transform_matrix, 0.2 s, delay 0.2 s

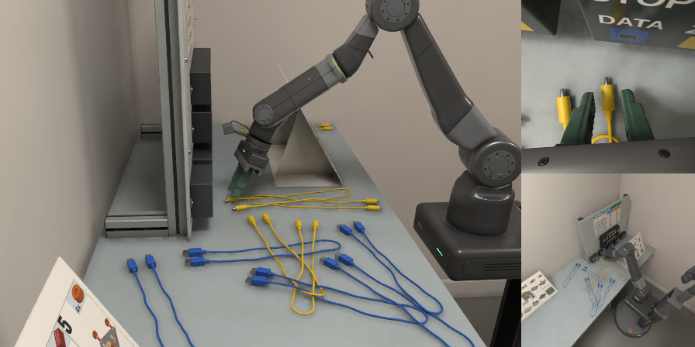R 663 -120 35, 42 9 -90, 20 -98 0, 26. Base. Camera 713 1087 613, -9 -91 -40, -100 9 2
matrix: 0.883 0.202 0.424 0.663 0.182 -0.979 0.088 -0.120 0.433 -0.001 -0.902 0.035; gripper: 0.026
base: 0.000 0.000 0.000

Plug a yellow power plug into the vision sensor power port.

matrix: 0.885 0.196 0.422 0.668 0.176 -0.981 0.086 -0.119 0.431 -0.002 -0.902 0.016
